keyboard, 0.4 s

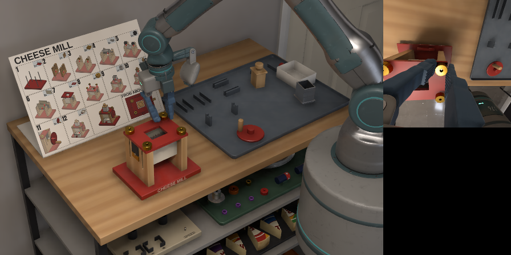R -59 1012 1449, 10 99 4, 91 -11 40, 25. Base. Camera 1165, 0 59 81, 100 -1 0

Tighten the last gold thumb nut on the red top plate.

> d1 s5 e26 x25
